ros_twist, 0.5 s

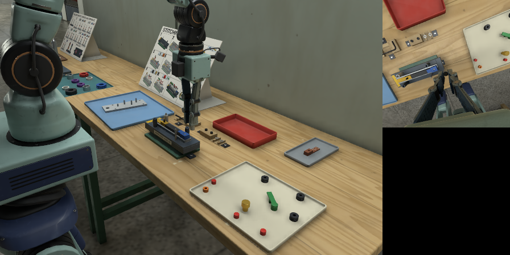R 403 -38 141, 0 -1 -100, -7 -100 1, 13. Base. Camera -107 -693 522, 55 71 -45, 79 -61 1

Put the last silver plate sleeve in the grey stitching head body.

twist: {linear: {x: -0.024, y: 0.114, z: -0.023}, angular: {x: 0.00, y: -0.01, z: 0.14}}
gripper: {position: 0.011}
cmd_vel: {linear: {x: 0.000, y: 0.000}, angular: {z: 0.000}}
